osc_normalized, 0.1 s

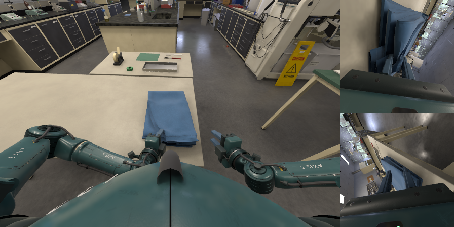R 364 -191 97, 86 21 -47, -48 -3 -88, 31. L 393 42 70, 90 -24 -36, 38 2 92, 23. Base. Head 0 48. Camera 108 0 533, 67 0 -74, 0 -100 0

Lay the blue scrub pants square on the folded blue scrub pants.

[0.010, -0.013, 0.009, 0.000, 0.004, 0.001, 0.39, -0.008, 0.000, 0.001, 0.000, 0.000, 0.000, 0.58, 0.000, 0.000, 0.000, 0.000, 0.000]
